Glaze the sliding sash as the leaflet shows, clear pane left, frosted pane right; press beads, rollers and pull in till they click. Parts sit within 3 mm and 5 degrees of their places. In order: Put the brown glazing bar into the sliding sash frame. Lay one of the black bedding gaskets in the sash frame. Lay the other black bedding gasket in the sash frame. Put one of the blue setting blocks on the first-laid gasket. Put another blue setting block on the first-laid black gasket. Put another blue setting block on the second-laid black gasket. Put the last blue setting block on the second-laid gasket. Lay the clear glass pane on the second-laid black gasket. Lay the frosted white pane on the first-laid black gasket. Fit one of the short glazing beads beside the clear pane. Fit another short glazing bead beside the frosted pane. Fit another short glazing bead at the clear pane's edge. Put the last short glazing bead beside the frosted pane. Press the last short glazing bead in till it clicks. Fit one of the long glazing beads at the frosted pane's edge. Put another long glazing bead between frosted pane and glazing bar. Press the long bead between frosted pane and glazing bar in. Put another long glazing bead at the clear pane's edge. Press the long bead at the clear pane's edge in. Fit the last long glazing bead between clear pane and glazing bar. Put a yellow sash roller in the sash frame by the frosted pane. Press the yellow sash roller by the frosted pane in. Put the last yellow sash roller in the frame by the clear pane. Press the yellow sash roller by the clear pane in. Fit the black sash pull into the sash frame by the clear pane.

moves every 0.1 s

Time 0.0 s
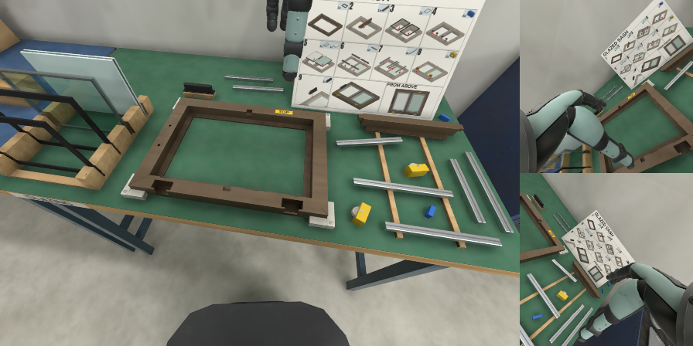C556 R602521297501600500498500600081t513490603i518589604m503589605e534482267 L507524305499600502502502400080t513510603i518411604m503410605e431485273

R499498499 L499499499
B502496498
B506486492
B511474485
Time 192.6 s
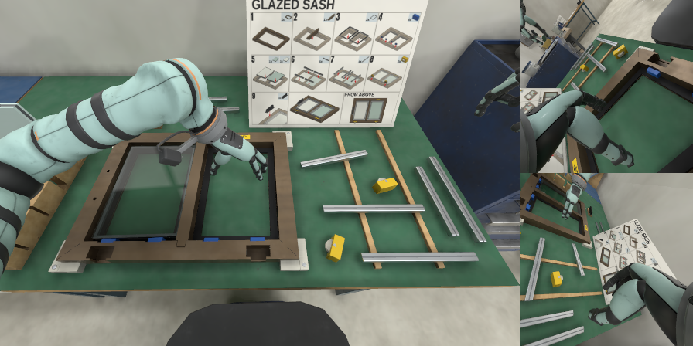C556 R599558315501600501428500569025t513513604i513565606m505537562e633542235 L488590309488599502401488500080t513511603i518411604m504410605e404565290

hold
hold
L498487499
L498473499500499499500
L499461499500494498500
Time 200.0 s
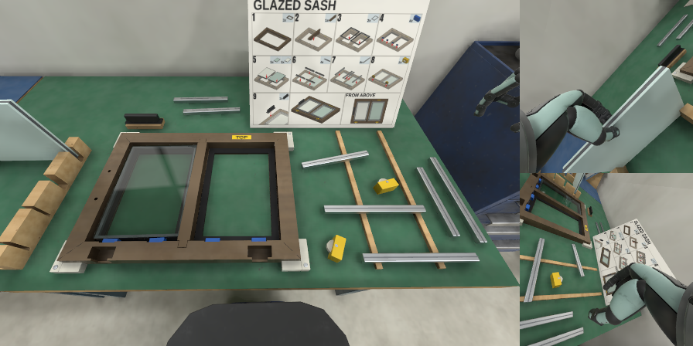C556 R599558315501600501428500569025t513513604i513565606m505537562e634542235 L357562331500600502500502400009t513473604i517452605m504451605e368528236

L506472498500502500500
L511468497500504500500
L516469496500506500500
L522472495500508500500
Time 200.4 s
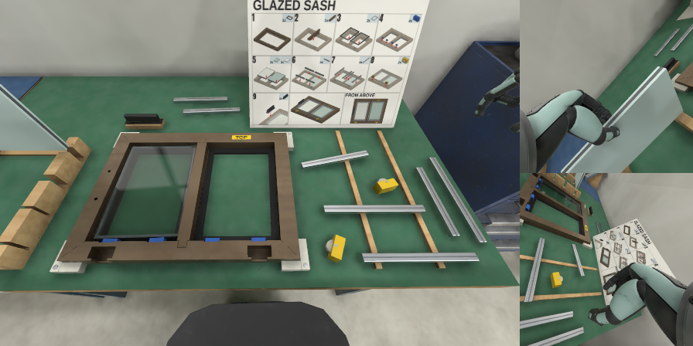C556 R599558315501600501428500569025t513513604i513565606m505537562e634542235 L361551330500600502495502400009t513473604i517451605m504451605e368528238

L527475494500510500500
L534479492500513500500
L540484491500515500500
L545489491500517500500
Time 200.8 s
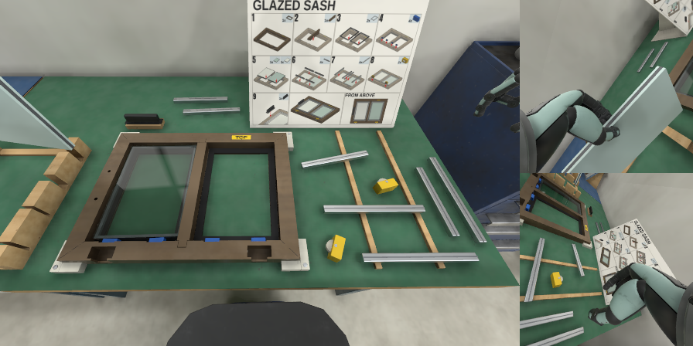C556 R599558315501600501428500569025t513513604i513565606m505537562e634542235 L375543328500600502476501403009t514473604i517451605m504451605e369527238

L548492490500518499500
L550495489500519499500
L552497489500519499500
L551497489500519499500
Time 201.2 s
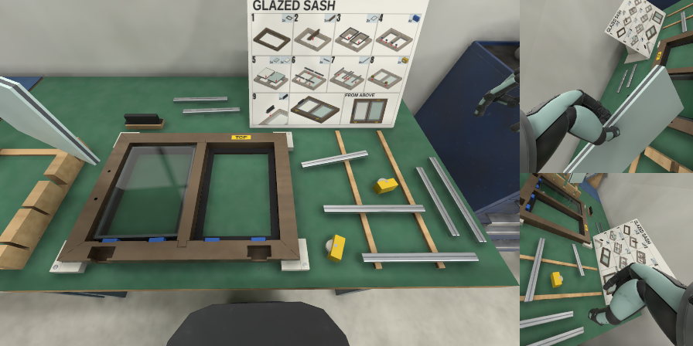C556 R599558315501600501428500569025t513513604i513565606m505537562e634542235 L394542324500600502453501412009t514473604i517451605m504451605e369528239

L549496489500519499500
L548495490500519499500
L548495491500519499500t500482493
L548496490500519499500
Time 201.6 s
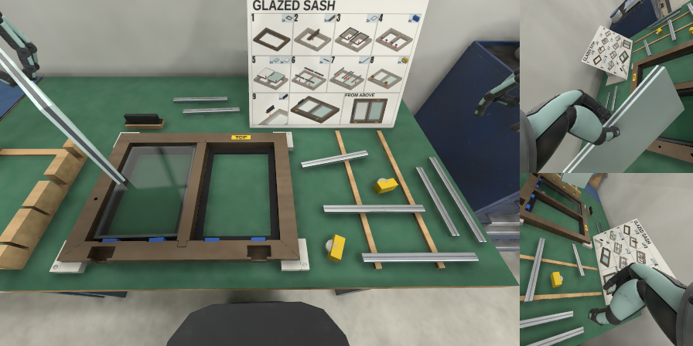C556 R599558315501600501428500569025t513513604i513565606m505537562e634542235 L418542319500600502427501431009t513473604i517451605m504451605e370532247

L548497490500518499500
L549497489500518499500
L550498489500519500500
L548500490500519500500
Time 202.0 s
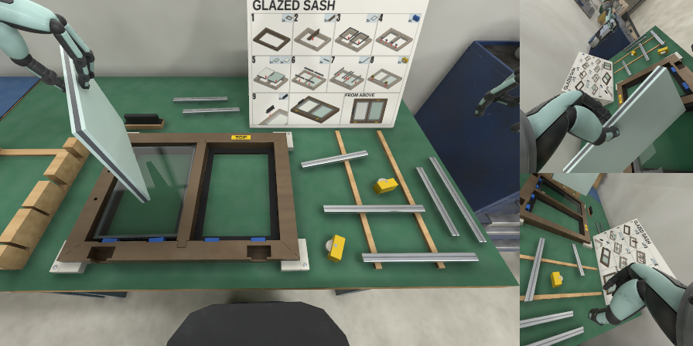C556 R599558315501600501428500569025t513513604i513565606m505537562e633542235 L439542315501600502411501454008t513473604i517451605m504451605e374536261

L546503490499518499500
L543506491499517499500
L540508492500516499500
L534510494500514499500
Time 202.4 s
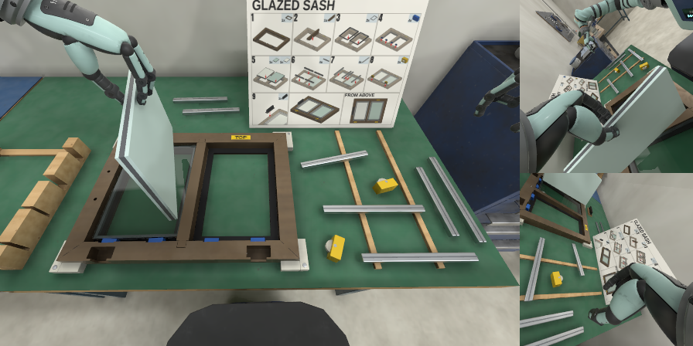C556 R599558315501600501428500569025t513513604i513565606m505537562e633542235 L458546311501600500402501479008t513473604i517451605m504451605e383540274

L527510496500512499500
L520510496501511499500
L514509496500508499500
L510508496500505500500
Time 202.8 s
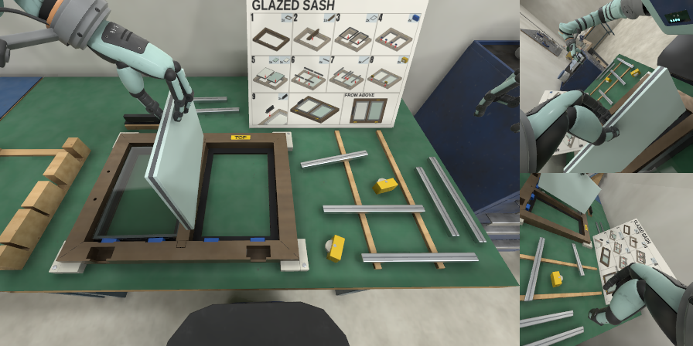C556 R599558315501600501428500569025t513513604i513565606m505537562e633542235 L467551310502600501400502494009t513473604i517451605m504451605e388545281

L506507497500504500500
L503504498
L501501499500501500500
hold
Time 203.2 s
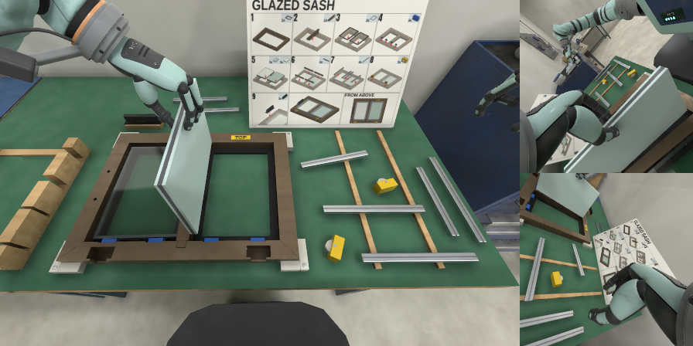C556 R599558315501600501428500569025t513513604i513565606m505537562e633542235 L469556310501600500400501499009t513473604i517451605m504451605e390547282

hold
hold
hold
hold
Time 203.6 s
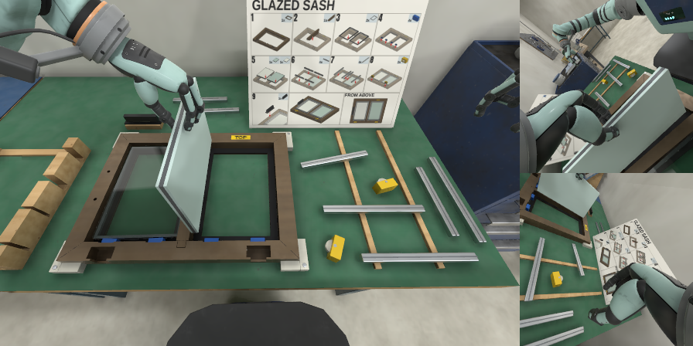C556 R599558315501600501428500569025t513513604i513565606m505537562e633542235 L469556310501600500400501499009t513473604i517451605m504451605e390547282

hold
L498496498
hold
hold
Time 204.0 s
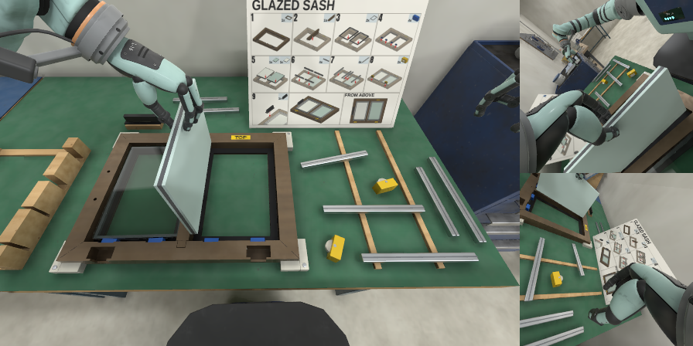C556 R599558315501600501428500569025t513513604i513565606m505537562e633542235 L469556310501600500400501499009t513473604i517451605m504451605e390547282

L500496499
L500497499
L501502498501501500500
L501507497501502499500
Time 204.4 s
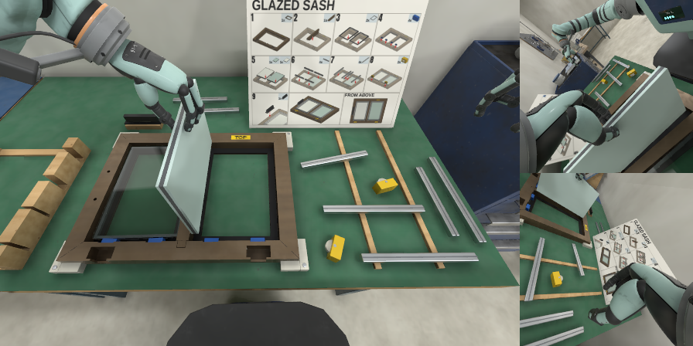C556 R599558315501600501428500569025t513513604i513565606m505537562e633542235 L469557310501600501400501500009t513473604i517451605m504451605e390548282

L500509498501502499500
L499509499
L498506499
L498503499
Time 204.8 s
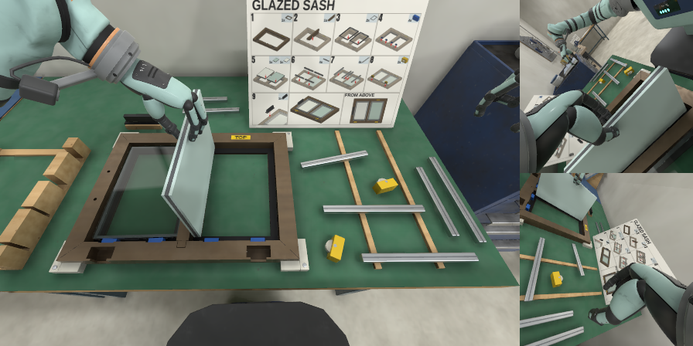C556 R599558315501600501428500569025t513513604i513565606m505537562e633542235 L469562310502600501400502502009t513473604i517451605m504451605e389552281

L498501497
L499500494
hold
L500497498
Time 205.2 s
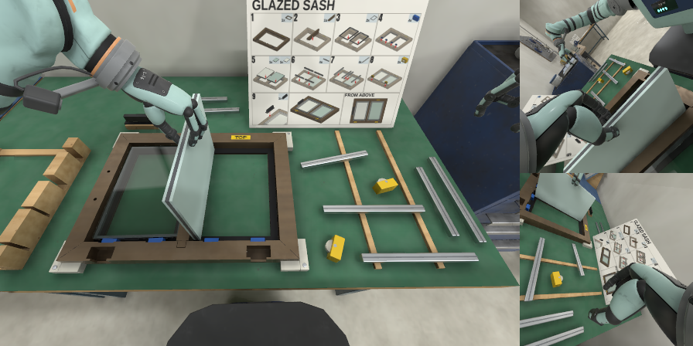C556 R599558315501600501428500569025t513513604i513565606m505537562e633542235 L469564309502600501400502502009t513473604i517451605m504451605e388553281

hold
hold
hold
L499495498
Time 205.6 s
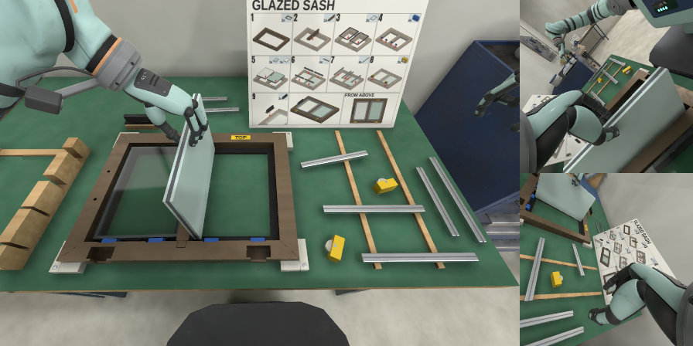C556 R599558315501600501428500569025t513513604i513565606m505537562e633542235 L469564309502600501400502502009t513473604i517451605m504451605e388553281

Lt502482493m499507497
L498495499
L498496500
hold
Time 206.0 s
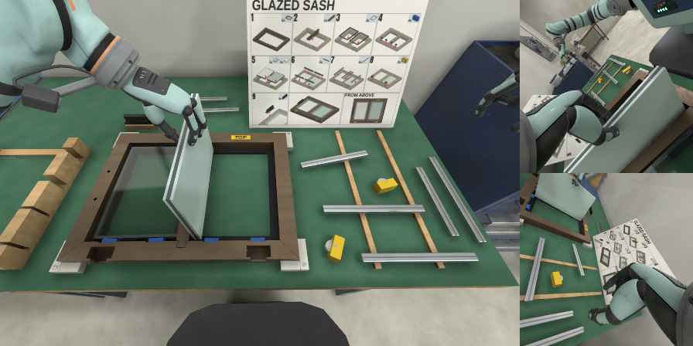C556 R599558315501600501428500569025t513513604i513565606m505537562e633542235 L469564309502600501400502502008t513473604i517451605m502451605e388553281

L500498499i501512495m501505497
hold
hold
Li499510496
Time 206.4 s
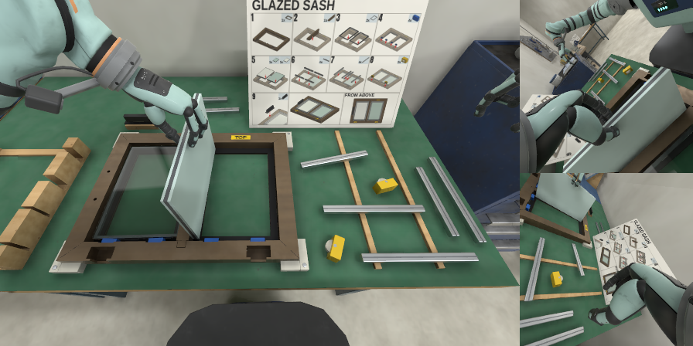C556 R599558315501600501428500569025t513513604i513565606m505537562e633542235 L469564309502600501400502502009t513473604i519452605m503451605e388553281

hold
hold
L499495498
L498494498
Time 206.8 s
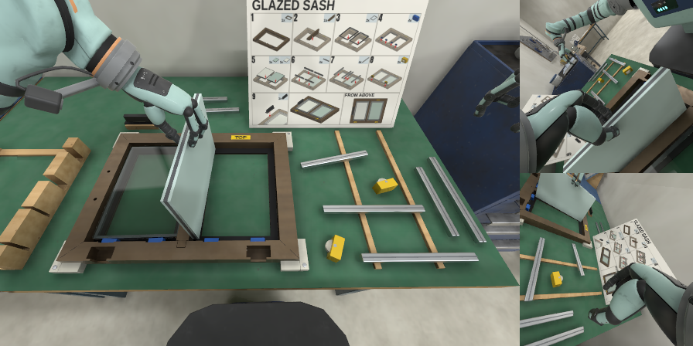C556 R599558315501600501428500569025t513513604i513565606m505537562e633542235 L469564309502600501400502502009t513473604i519451605m503451605e388553281

L498495498500498500500
L498496499500497500500
L499497498
hold
